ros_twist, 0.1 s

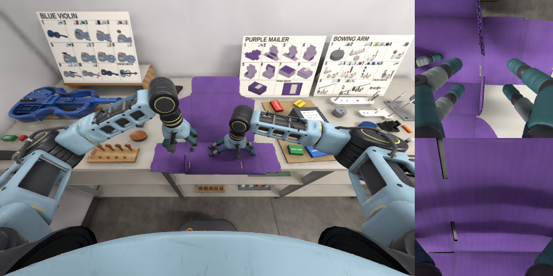R 427 -108 -4, 1 0 -100, -3 100 0, 112, tips 18 -94 113, 19 94 113, -19 95 112, -19 -95 113. L 395 90 108, 0 -7 -100, 0 100 -7, 51, tips 19 35 131, 19 -33 132, -19 -33 131, -19 33 132. Base. Head 0 55. Camera 125 0 541, 57 0 -82, 0 -100 0

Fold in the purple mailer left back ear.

right_twist: {linear: {x: -0.008, y: 0.003, z: 0.000}, angular: {x: 0.02, y: -0.03, z: 0.05}}
right_gripper: {position: 0.112}
right_thumb: {thumb_x: 0.000, thumb_y: 0.000, thumb_z: 0.000}
right_index: {index_x: 0.000, index_y: 0.000, index_z: 0.000}
right_middle: {middle_x: 0.000, middle_y: 0.000, middle_z: 0.000}
right_ring: {ring_x: 0.000, ring_y: 0.000, ring_z: 0.000}
left_twist: {linear: {x: -0.010, y: 0.002, z: -0.011}, angular: {x: 0.00, y: 0.00, z: 0.00}}
left_gripper: {position: 0.104}
left_thumb: {thumb_x: 0.000, thumb_y: 0.048, thumb_z: 0.003}
left_index: {index_x: 0.000, index_y: -0.049, index_z: 0.002}
left_middle: {middle_x: 0.000, middle_y: -0.047, middle_z: 0.002}
left_ring: {ring_x: 0.000, ring_y: 0.055, ring_z: 0.003}
cmd_vel: {linear: {x: 0.000, y: 0.000}, angular: {z: 0.00}}
head: {pan: 0.00, tilt: 0.00}
